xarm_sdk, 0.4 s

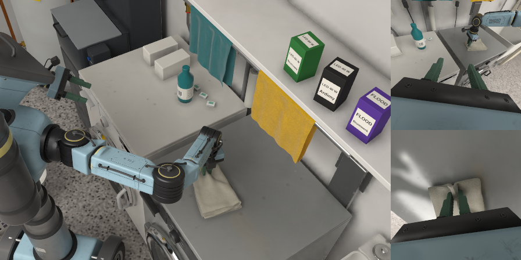R 225 -632 27, 0 0 -100, 52 -85 0, 13. L 270 -170 298, 17 -88 -45, -99 -15 -7, 58. Camera -727 -746 1422, 63 11 -77, 21 -98 3
right.set_servo_cartesian([225.3, -632.1, 26.8, 180.0, -0.3, 31.6])
right.set_gripper_position(103)
left.set_servo_cartesian([269.9, -169.5, 297.6, -171.2, -63.1, -89.2])
left.set_gripper_position(450)

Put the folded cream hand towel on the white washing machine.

right.set_servo_cartesian([259.6, -605.7, 57.3, 180.0, -0.3, 34.6])
right.set_gripper_position(53)
left.set_servo_cartesian([270.1, -170.1, 297.5, -171.2, -63.1, -89.1])
